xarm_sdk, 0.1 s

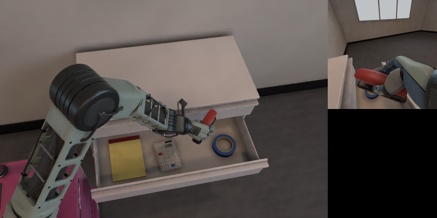R 882 242 709, 49 49 -72, 72 -70 1, 29, tips 12 17 105, 18 60 105, 3 58 105, -10 53 102, -22 57 92. Camera 573 -256 1706, 14 51 -85, 98 -20 5
arm.set_servo_cartesian([882.3, 242.4, 708.6, 179.4, -43.9, 46.4])
arm.set_gripper_position(310)
arm.move_thumb(12.2, 16.7, 104.5)
arm.move_index(17.9, 59.5, 105.4)
arm.move_middle(3.3, 57.8, 105.5)
arm.move_ring(-10.0, 53.1, 102.2)
arm.move_little(-22.4, 57.0, 92.1)

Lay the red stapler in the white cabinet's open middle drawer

arm.set_servo_cartesian([883.6, 240.4, 683.1, 179.4, -44.0, 44.6])
arm.set_gripper_position(154)
arm.move_thumb(13.2, 37.2, 99.4)
arm.move_index(17.4, 48.2, 102.5)
arm.move_middle(3.5, 53.5, 103.9)
arm.move_ring(-10.5, 51.3, 101.9)
arm.move_little(-22.8, 55.3, 91.7)
